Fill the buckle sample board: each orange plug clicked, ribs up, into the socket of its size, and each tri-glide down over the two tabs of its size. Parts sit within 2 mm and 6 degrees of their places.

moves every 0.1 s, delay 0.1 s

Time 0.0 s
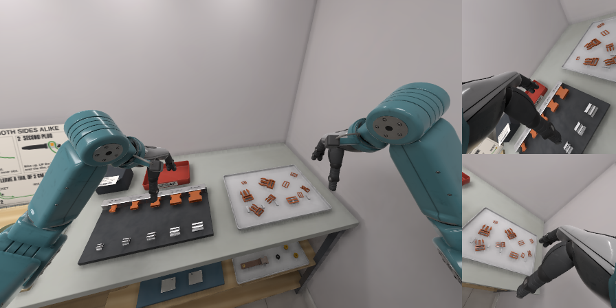C536 R562572334500600500510500600096t515488623i521606624m504606625e602574278 L454583334500600500490500400096t515512623i521394624m504394625e403584287 E505535

hold
B501500503
B502500510
B503500521
B505499531
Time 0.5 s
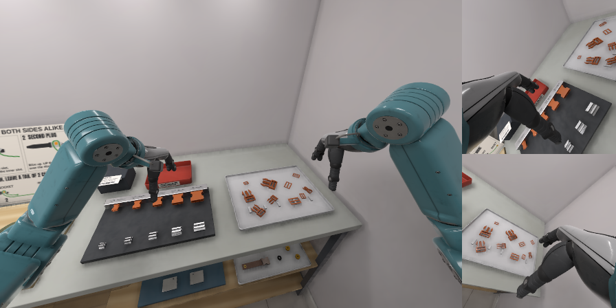C535 R559572335500600500508500600096t515488623i521606624m504606625e600573279 L451582333500600500492500400096t515512623i521394624m504394625e401583285 E505535

B507499541
B509499549
B510500557
B511500563
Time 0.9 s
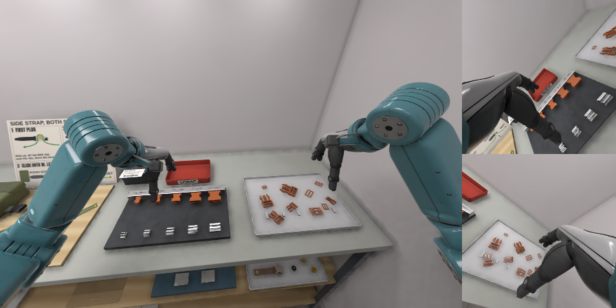C535 R556572335500600500505500600096t515488623i521606624m504606625e598573281 L448582329500600500495500400096t515512623i521394624m504394625e400583280 E505535

B512499569
B513499573
B514499575
B514499576
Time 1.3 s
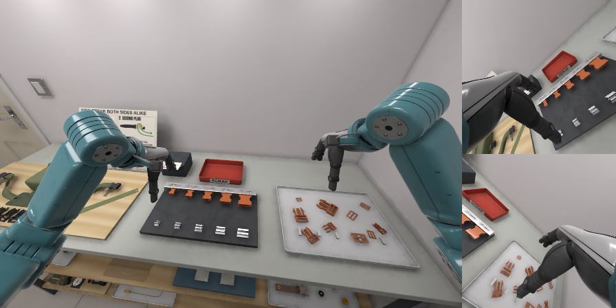C535 R553572340500600500503500600096t515488623i521606624m504606625e596573287 L445582332500600500497500400096t515512623i521394624m504394625e397583282 E505535

B513500577
B513500576
B513499572
B512499568
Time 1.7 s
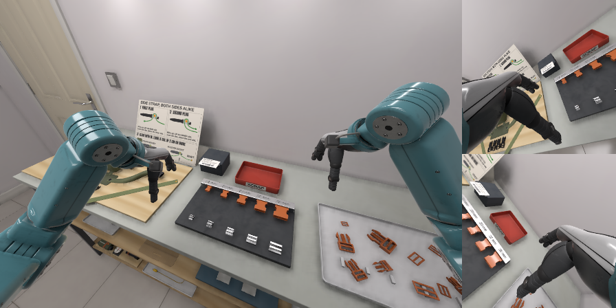C535 R554571340500600500504500600096t515488623i521606624m504606625e597572286 L446581333500600500497500400096t515512623i521394624m504394625e399582283 E505535

B511500563
B510500556
B508499548
B507499539
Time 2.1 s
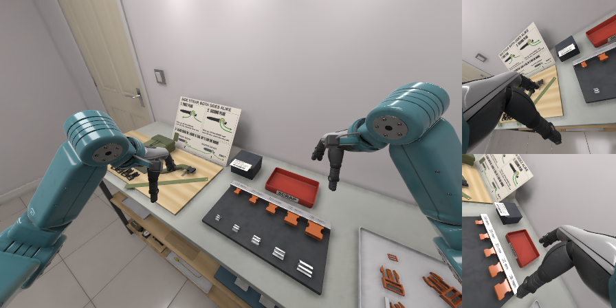C536 R557572337500600500505500600096t515488623i521606624m504606625e600573283 L449582332500600500495500400096t515512623i521394624m504394625e401583282 E505535

B505499530
B503500520
B502500510
hold
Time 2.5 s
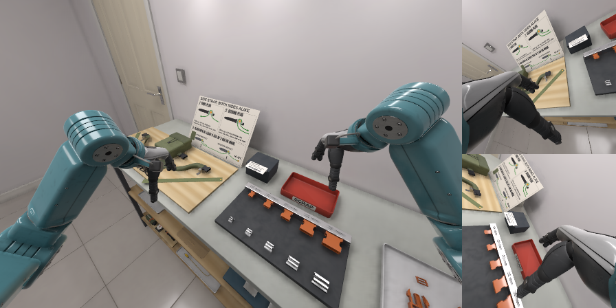C535 R561571335500600500509500600096t515488623i521606624m504606625e602573279 L453581334500600500491500400096t515512623i521394624m504394625e403583286 E505535

hold
hold
hold
hold
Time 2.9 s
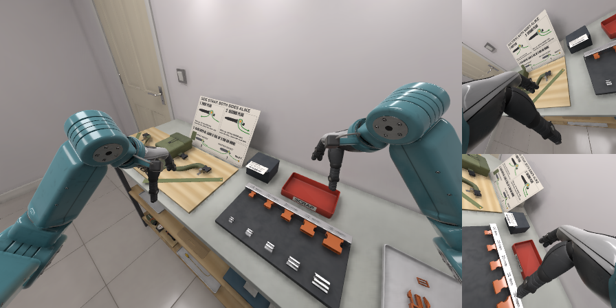C535 R562571334500600500509500600096t515488623i521606624m504606625e602573279 L453581334500600500491500400096t515512623i521394624m504394625e403583287 E505535

hold
E497501
E481506
E452515
E418525
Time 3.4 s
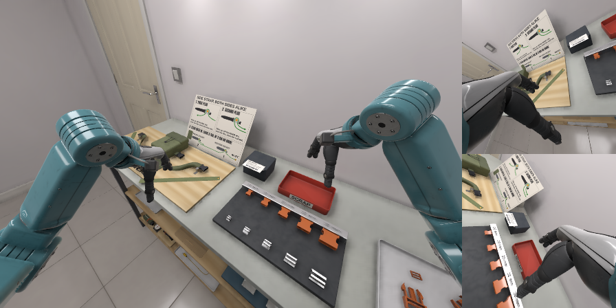C536 R559571336500600500507500600096t515488623i521606624m504606625e601573281 L451581333500600500493500400096t515512623i521394624m504394625e402582285 E501536

E389534
E372539
E369540
E380536
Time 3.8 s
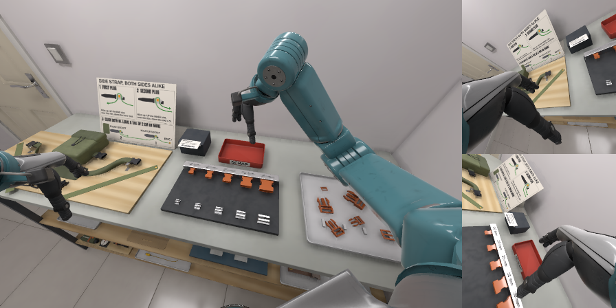C543 R515567352500600500465500594096t515488623i521606624m504606625e576568320 L418577305500600500535500406096t515512623i521394624m504394625e393578241 E471546

E405529
E440518
hold
hold
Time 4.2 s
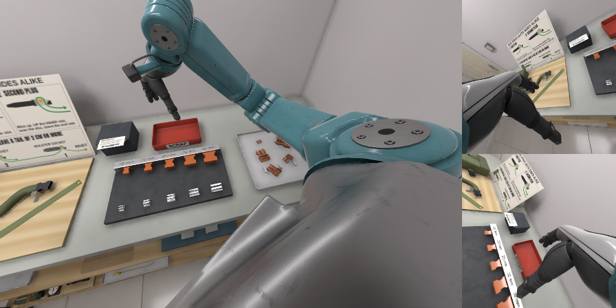C550 R452566347500600500428500570096t515488623i521606624m504606625e521567343 L385576262500600500572500431096t515512623i521394624m504394625e390577193 E452551

hold
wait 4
Ri499500500m500496500
Ri497500500m500476497
Ri496500500m501449480
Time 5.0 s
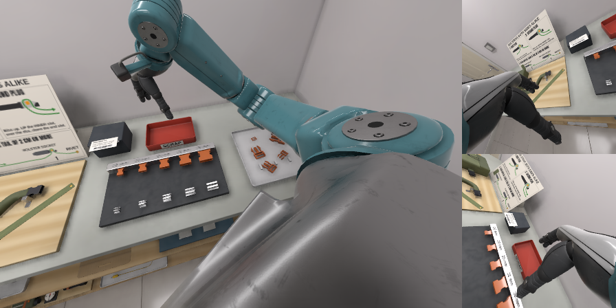C551 R448564343500600500425500566096t515488623i520606624m504599625e517566342 L385574255500600500575500434096t515512623i521394624m504394625e393575187 E451552

Ri495500500m502445456
Rm502465456
Rm501487472
hold
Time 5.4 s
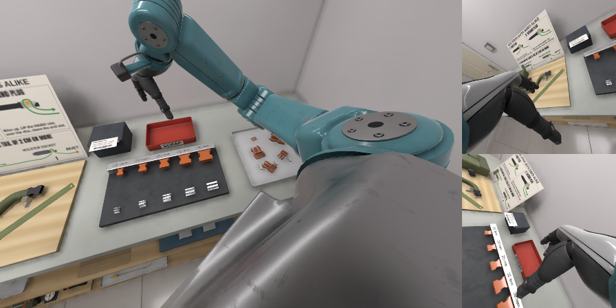C551 R448564343500600500425500566072t515488623i515605624m506545580e517566342 L385574255500600500575500434096t515512623i521394624m504394625e393575187 E451552

Rm500498495
hold
R502501500500499500500t500504501i500490501
R506504501500497500500t500510501i500485501e513498505
